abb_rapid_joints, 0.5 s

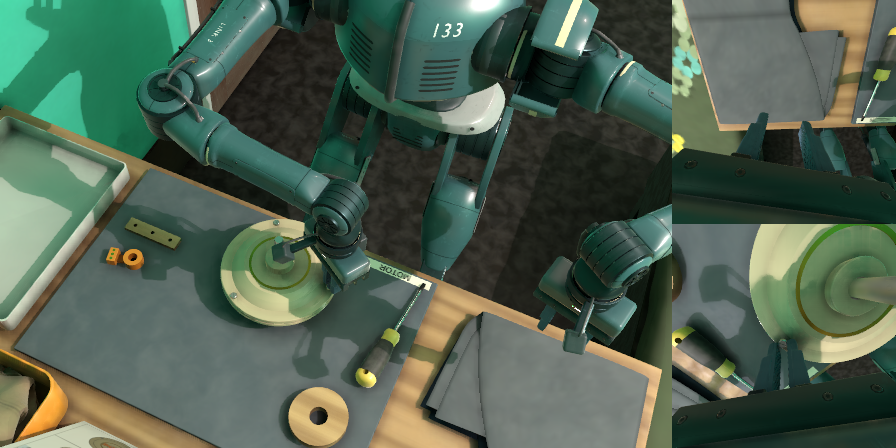R joints 82 11 -90 95 -98 89 -64, 406 24 76, 0 -1 -100, -53 -85 1, 11. L joints 104 75 -95 110 -83 97 -159, 401 363 191, 0 0 -100, -26 -97 0, 40. Torso joints 331. Base. Camera 938 228 1104, -51 -20 -83, -42 91 4
T_ROB_R: MoveAbsJ [82.0,11.3,-90.4,95.2,-98.2,89.5,-64.0], vmax, fine, tool0;
T_ROB_R: g_MoveTo 10.6;
T_ROB_L: MoveAbsJ [104.0,74.5,-94.6,110.4,-83.2,97.1,-158.8], vmax, fine, tool0;
T_ROB_L: g_MoveTo 40.3;
Set_torso [331.2];
Set_base [0.0,0.0,0.0];

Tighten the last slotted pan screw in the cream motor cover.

T_ROB_R: MoveAbsJ [79.9,10.8,-87.8,93.5,-99.4,91.4,-9.8], vmax, fine, tool0;
T_ROB_R: g_MoveTo 6.8;
